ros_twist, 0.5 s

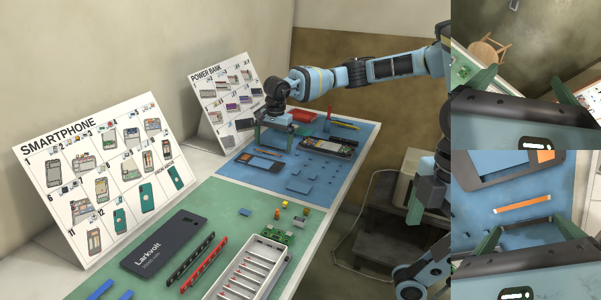R 563 -298 842, 0 0 -100, 94 -35 0, 110. L 290 389 1041, 0 0 -100, -25 97 0, 110. Base. Camera 530 855 1418, 15 -87 -46, -98 -17 0

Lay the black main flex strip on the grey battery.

right_twist: {linear: {x: 0.000, y: 0.002, z: -0.005}, angular: {x: 0.00, y: 0.00, z: 0.00}}
right_gripper: {position: 0.110}
left_twist: {linear: {x: 0.000, y: 0.000, z: 0.000}, angular: {x: 0.00, y: 0.00, z: 0.00}}
left_gripper: {position: 0.110}
cmd_vel: {linear: {x: 0.000, y: 0.000}, angular: {z: 0.000}}
